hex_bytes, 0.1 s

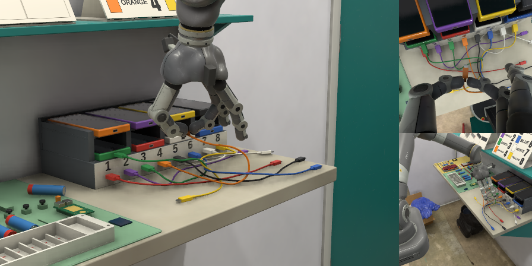R -22 251 1136, -8 96 27, 88 -6 48, 4, tips 0 -15 159, 30 95 176, 0 12 160, -30 96 176. Camera 352, 0 22 98, 100 1 0

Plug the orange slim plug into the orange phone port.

84A6D080082F807771FFF800800800800800800800800800800800800
